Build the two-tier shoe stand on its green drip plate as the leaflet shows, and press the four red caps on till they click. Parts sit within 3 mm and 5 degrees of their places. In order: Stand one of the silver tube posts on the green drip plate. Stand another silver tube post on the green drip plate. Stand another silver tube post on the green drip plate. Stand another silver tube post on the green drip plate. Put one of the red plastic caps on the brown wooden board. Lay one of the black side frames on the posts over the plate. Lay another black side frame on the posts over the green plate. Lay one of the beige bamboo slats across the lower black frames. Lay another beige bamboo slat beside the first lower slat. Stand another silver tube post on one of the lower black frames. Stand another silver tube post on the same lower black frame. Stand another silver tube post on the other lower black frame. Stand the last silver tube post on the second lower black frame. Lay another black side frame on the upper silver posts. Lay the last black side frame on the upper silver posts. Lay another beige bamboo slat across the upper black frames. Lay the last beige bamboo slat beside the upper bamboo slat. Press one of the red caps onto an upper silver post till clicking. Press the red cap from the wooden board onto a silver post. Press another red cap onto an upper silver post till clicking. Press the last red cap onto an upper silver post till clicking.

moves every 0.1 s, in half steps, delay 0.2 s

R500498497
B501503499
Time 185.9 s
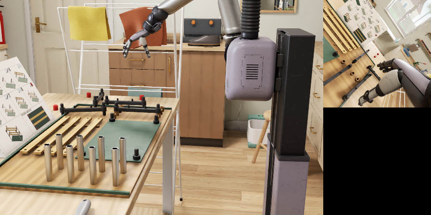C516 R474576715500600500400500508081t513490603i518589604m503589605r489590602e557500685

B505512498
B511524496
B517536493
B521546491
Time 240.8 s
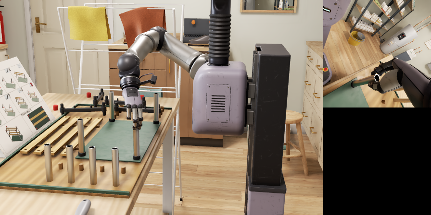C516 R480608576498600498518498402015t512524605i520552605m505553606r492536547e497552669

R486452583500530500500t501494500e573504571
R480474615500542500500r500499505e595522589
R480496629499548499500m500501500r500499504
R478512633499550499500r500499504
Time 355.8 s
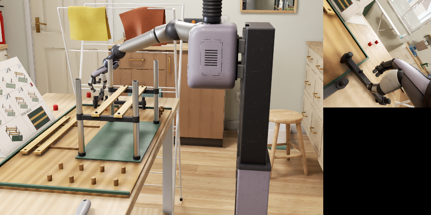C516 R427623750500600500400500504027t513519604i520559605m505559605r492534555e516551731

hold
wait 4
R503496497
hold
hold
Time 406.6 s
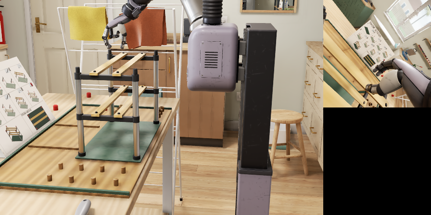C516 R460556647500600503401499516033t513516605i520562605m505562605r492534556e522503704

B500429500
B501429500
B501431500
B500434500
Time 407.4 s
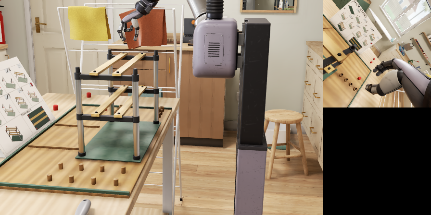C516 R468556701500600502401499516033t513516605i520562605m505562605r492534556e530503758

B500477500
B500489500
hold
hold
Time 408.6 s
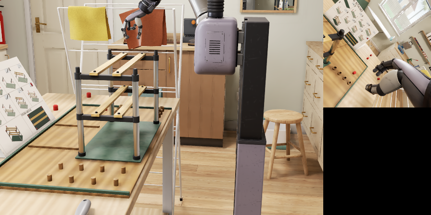C516 R470556713500600503401499516033t513516605i520562605m505562605r492534556e533503773

R433572578500506500500
R428580584500506500500
R427582586500506500500e479554533
R427582586499506501500e477556531
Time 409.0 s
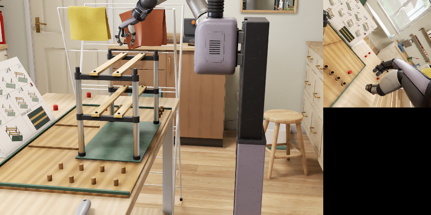C516 R461565724500600502402499519033t513516605i520562605m505562605r492534556e531508777

R426582589499506501500
R426584589500506500500
R427584586501506501500
R427582586501506501500
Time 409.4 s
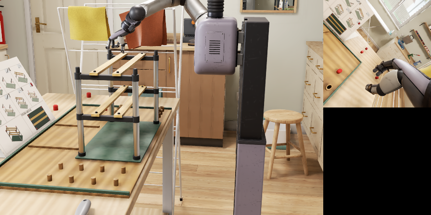C516 R449579739500600501402500522033t513516605i520562605m505562605r492534556e527517782

R427582586500506503500
R425582587499506501500
R425582587499506501500e455550495
R425580587501506501500e450554489
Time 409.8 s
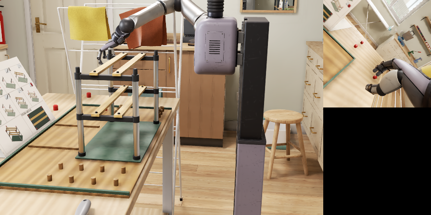C516 R436594754500600501403500526033t513516605i520562605m505562605r492534556e522523783

R427580586501508501500
R427580586
R425580584499506501500
R427578583500506503500
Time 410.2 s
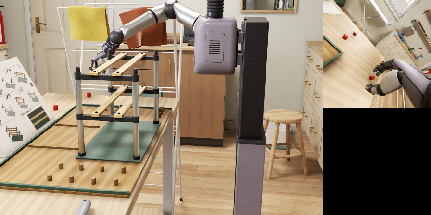C516 R424608769501600501404500529033t513516605i520562605m505562605r492534556e514532781

R430576577500506503500
R446568557
R467558535500504503500
R485536513
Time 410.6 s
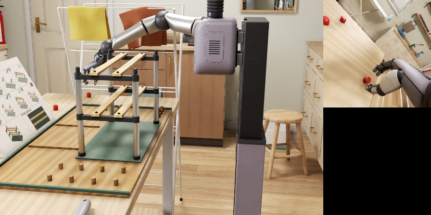C516 R412622783501600501405501532033t513516605i520562605m505562605r492534556e504544776

hold
R499502499
hold
hold
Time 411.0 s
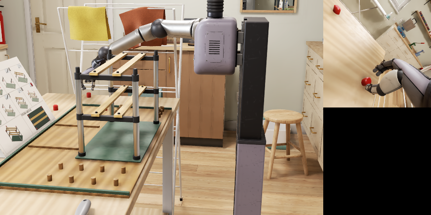C516 R409628787500600501406500534033t513516605i520562605m505562605r492534556e499553772

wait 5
R502494496
hold
hold
R501498499
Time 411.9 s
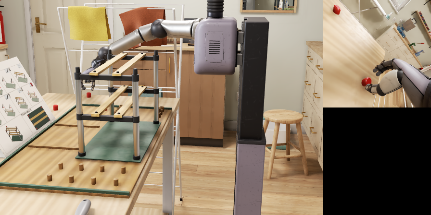C516 R409628787500600501406500534033t513516605i520562605m505562605r492534556e499554772

hold
R501498499
R501500499
R504514502
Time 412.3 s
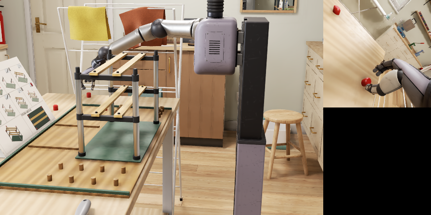C516 R409628787500600501406500534033t513516605i520562605m505562605r492534556e499553772

R505528506
R504540504
R501538501
R501526499
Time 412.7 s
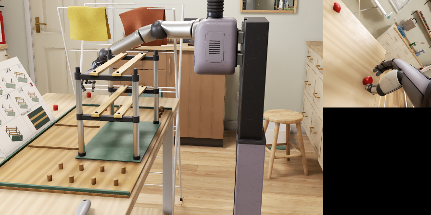C516 R409631787500600501406500534033t513516605i520562605m505562605r492534556e499555772

R503512497500500500500
hold
hold
R501498499
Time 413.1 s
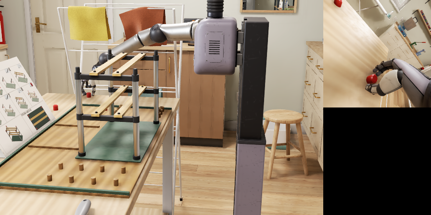C516 R409635787500600500406500534033t513516605i520562605m505562605r492534556e498559770

hold
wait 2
Rt500506500i500495500m500495500
hold
Rt500506500i500495500m500495500
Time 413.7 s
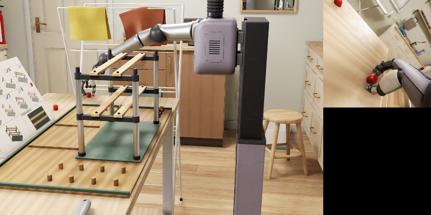C516 R409635788500600500406500534033t513516605i520562605m505562605r492534556e498559770

Rt500506500i500495500m500495500
Rt500505500i500495500m500495500
Rt500506500i500494500m500495500
Rt500501500i500494500m501500500
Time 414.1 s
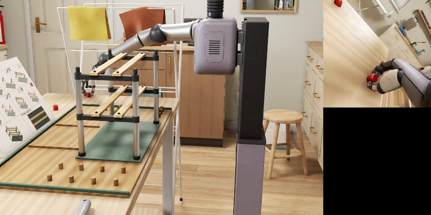C516 R409635788500600500406500534020t513523605i520556605m505556605r492534556e498559770

Rt500509498i499497499m500497499r500500499
Rt501517494i498495497m500494497r500500497
Rm499493497
R503484497i499494498r500500498
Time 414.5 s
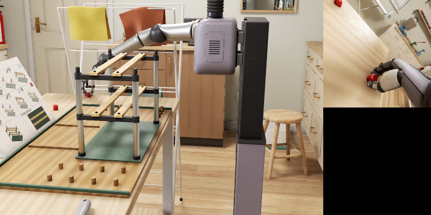C516 R409635788500600500406500534016t513524605i521552606m505554606r492534555e498559770

R503462494t501513496i499493498r500500498
R508436479m500492497r500500498e517450525
R516420455r500500498e521426526
R528414426e527414527
